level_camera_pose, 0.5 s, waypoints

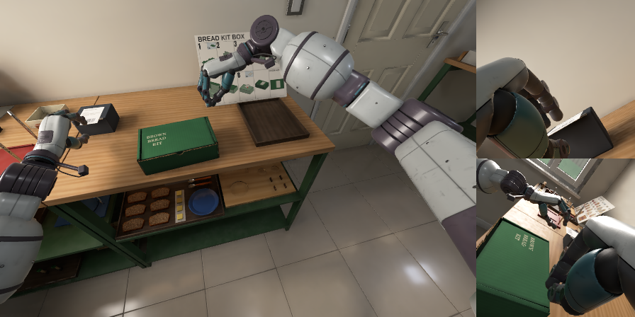R -91 320 569, -30 95 -5, -94 -31 -15, 0, tips 20 54 152, 29 65 154, 6 62 153. L -542 392 505, -19 57 80, 13 82 -56, 28, tips 21 -34 153, 30 -82 154, 6 -82 154. Base. Camera 1324, 0 73 68, 100 0 0
R477580392470595495406469485000t500500500i500500500m500500500 L365598376481557580513582444028t500500500i500500500m500500500 B500500500

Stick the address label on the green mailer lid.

Rt504523489i500482492m500494497 L363598383480557580514582445028i500500501m500501500
